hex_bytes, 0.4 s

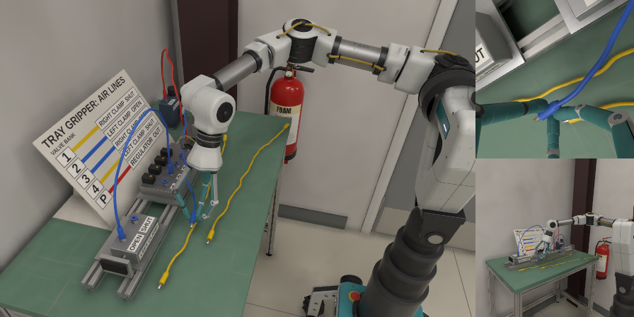R -100 672 611, -18 95 -26, 93 25 26, 7, tips 0 -16 198, -1 5 197, -8 3 198. Camera 740, 1 62 78, 100 -1 0

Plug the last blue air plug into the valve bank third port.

AEC8504C697EB522A8CAA8008607C97927BF7AB8727BF7A9
